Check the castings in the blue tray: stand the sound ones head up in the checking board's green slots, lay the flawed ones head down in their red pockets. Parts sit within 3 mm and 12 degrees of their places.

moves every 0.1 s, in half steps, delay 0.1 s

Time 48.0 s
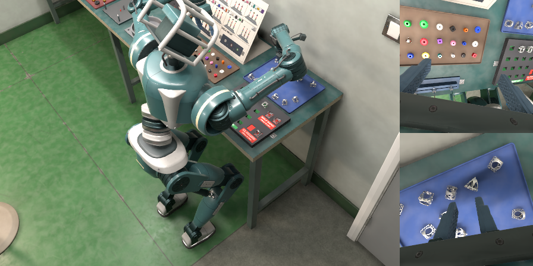C551 R585819591534594496536483408029e566749521 L490786626521594472549466420110e413770652

R512518521525546490500
R505512507514524494500
hold
hold
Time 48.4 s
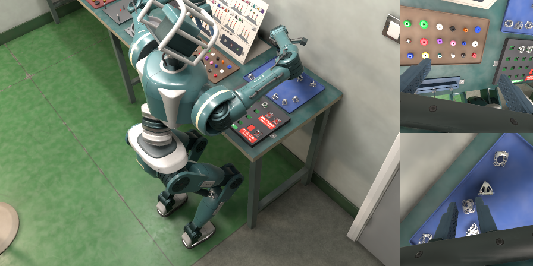C551 R588823597541591500501500400029e564752525 L490786626521594472549466420110e413770652

R500500500500500500500
R500502500
R497516501
R496530500499502502500
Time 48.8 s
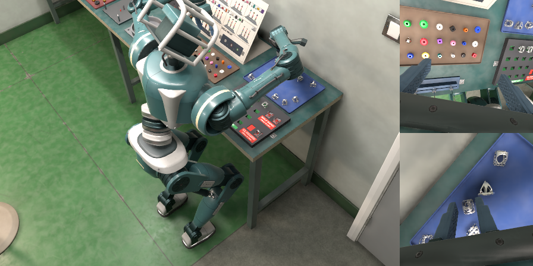C551 R588823597541591500501500400029e564752525 L490786626521594472549465420110e413770652

R497536501
R499530502
R500518500
R500508500501500498486
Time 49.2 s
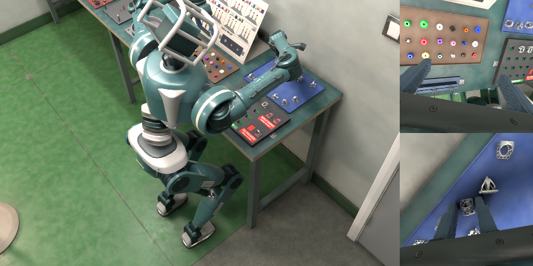C551 R588830597540592499500499400029e564756526 L490786626521594472549466420110e413770652

hold
hold
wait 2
R500490500
R498476499499496502500
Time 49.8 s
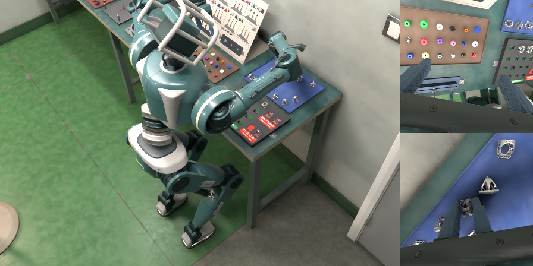C551 R588830597541591500500500400020e564756526 L490786626521594472549465420110e413770652

R497462496491484504500
R493456487482466509500
R479462470472442515500
R466470452464422518500
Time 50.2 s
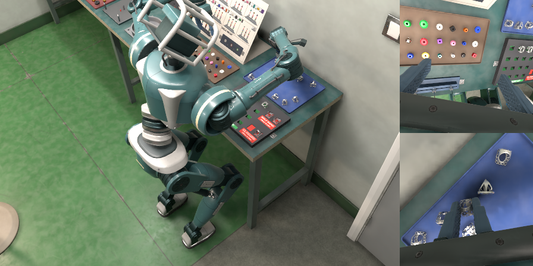C551 R587823596538593499513494401020e564753524 L490786626521594472549465420110e413770652

R457478438462412522500
R452482431466410523500
R448486425467410526500
R443488421471408526500e516486441
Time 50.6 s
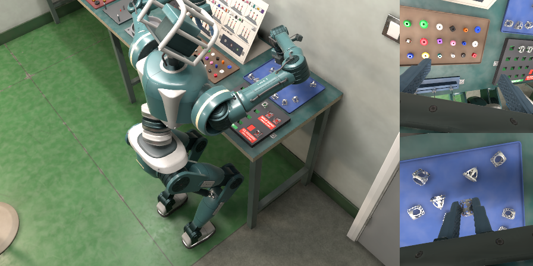C551 R579818584526596495568478430020e569748514 L490786626521594472549465420110e413770652

R441490421475408528500
R441492417477408529500
R441494417480408530500
R439496416484408532500
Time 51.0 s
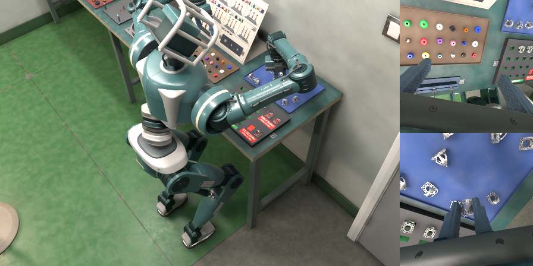C551 R567816567513599490599487492020e572746501 L490786626521594472549465420110e413770652

R439498416488406534500
R439498416490406533500e507514436
R439500416494406535500e505516436
R439500416497408537500e503522435
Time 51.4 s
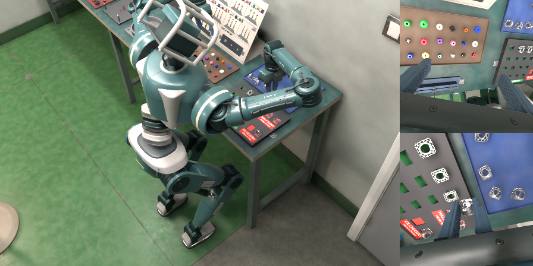C551 R554815550499599486582509557020e574749487 L490786626521594472549465420110e413770652

R443504418501408538500e501528436
R443506422505408538500e497530438
R443508425508410538500e495530437
R448508429512410539500e493532443
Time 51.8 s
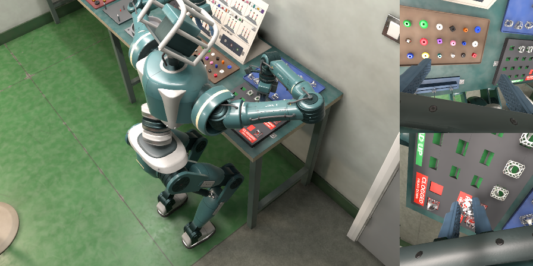C551 R542815533485597481524522595020e574754473 L490787626521594472549465420110e413770652

R455512438514414540500e492532449
R463516448515420537500
R475516465514436529500
R487514482511454523500
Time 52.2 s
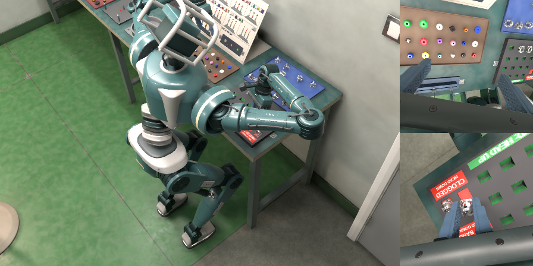C551 R532818519472593477459510591020e573761462 L490786626521594472549465420110e413770652

R495510493506474514500
hold
hold
hold
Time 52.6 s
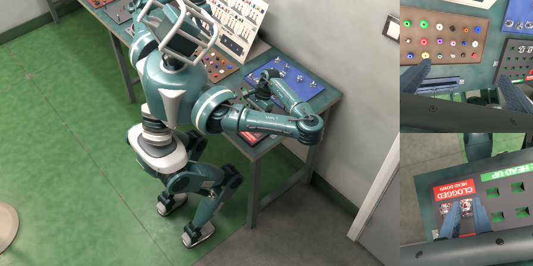C551 R531820517467591475440500580020e572764460 L490786626521594472549465420110e413770652

R502516501499500497500
R502530501500500496500
R500534500
R500528500
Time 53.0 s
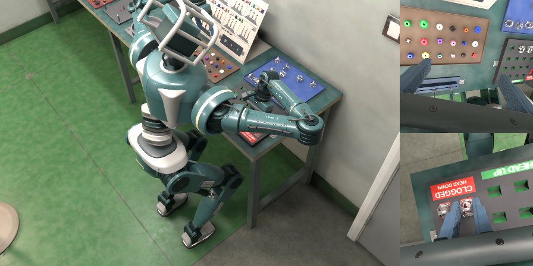C551 R531824517469592475440501580020e573765461 L490786626521594472549465420110e413770652

R500520500
R502510501500500500514
R500502500500500500510
hold
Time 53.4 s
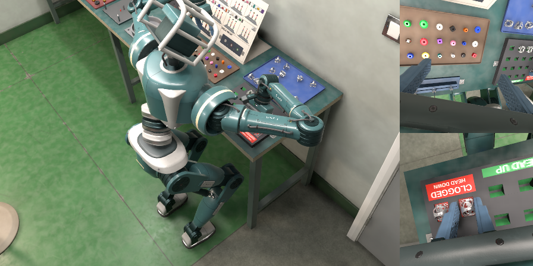C551 R531827517469592475440501580030e573767461 L490786626521594472549465420110e413770652

hold
hold
R500490500
R501476503
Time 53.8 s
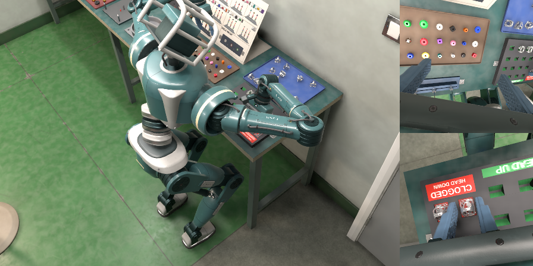C551 R531827517469592475440501580030e573767461 L490786626521594472549465420110e413770652

R505462507501504494500e499474502
R517454520500510487500
R541458547499518475500
R566470578500524469506
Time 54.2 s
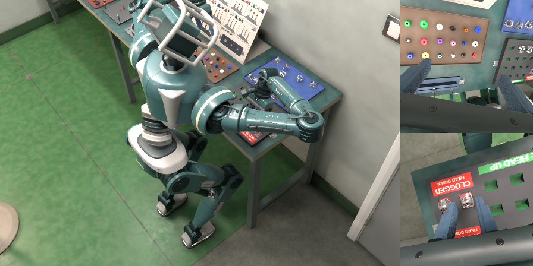C551 R533819520474594477444505583030e573763462 L490786626521594472549466420110e414770652

R582482596502526465500
R589490604503526463500e510470588
R591496605504526464500e506472583
R594500607508524466500e500482585
